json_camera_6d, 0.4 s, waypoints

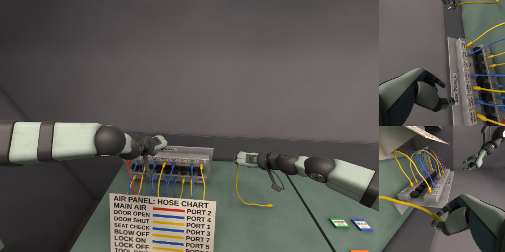R 221 165 576, -1 30 95, -98 -21 6, 4, tips 12 27 104, 14 48 106, 6 38 53, -8 36 47. L -131 107 530, -28 50 82, -71 46 -53, 17, tips 12 -19 105, 13 -60 105, 5 -36 62, -8 -34 55. Base. Camera 1594, 0 -82 -58
{"right": {"position": [0.221, 0.165, 0.576], "rotation": [-0.214, 0.931, -0.295, -0.977, -0.207, 0.056], "gripper": 0.004, "thumb": [0.012, 0.027, 0.104], "index": [0.014, 0.048, 0.106], "middle": [0.006, 0.038, 0.053], "ring": [-0.008, 0.036, 0.047]}, "left": {"position": [-0.131, 0.107, 0.530], "rotation": [0.644, 0.732, -0.223, -0.711, 0.465, -0.528], "gripper": 0.017, "thumb": [0.012, -0.019, 0.105], "index": [0.013, -0.060, 0.105], "middle": [0.005, -0.036, 0.062], "ring": [-0.008, -0.034, 0.055]}, "base": [0.000, 0.000, 0.000]}

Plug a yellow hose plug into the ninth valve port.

{"right": {"position": [0.150, 0.283, 0.663], "rotation": [-0.146, 0.836, -0.529, -0.984, -0.180, -0.012], "gripper": 0.000, "thumb": [0.014, 0.037, 0.101], "index": [0.015, 0.038, 0.102], "middle": [0.006, 0.038, 0.053], "ring": [-0.008, 0.036, 0.047]}, "left": {"position": [-0.131, 0.107, 0.530], "rotation": [0.644, 0.732, -0.223, -0.711, 0.464, -0.529], "gripper": 0.017, "thumb": [0.012, -0.018, 0.105], "index": [0.013, -0.060, 0.105], "middle": [0.005, -0.036, 0.063], "ring": [-0.008, -0.034, 0.054]}, "base": [0.000, 0.000, 0.000]}
